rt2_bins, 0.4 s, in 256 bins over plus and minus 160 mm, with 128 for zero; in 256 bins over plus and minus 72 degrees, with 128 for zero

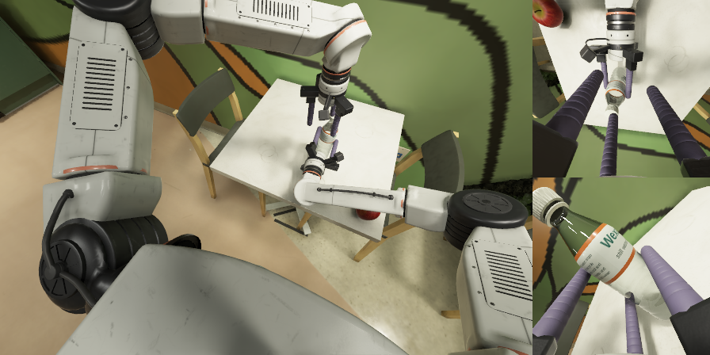R 690 69 840, 100 9 0, 9 -100 0, 81. L 613 75 985, 10 -7 -99, -31 94 -10, 75. Camera 118 31 1423, 47 23 -85, 44 -90 0

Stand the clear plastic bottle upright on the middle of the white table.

0 182 156 128 128 128 135 79 77 168 136 117 115 129 68
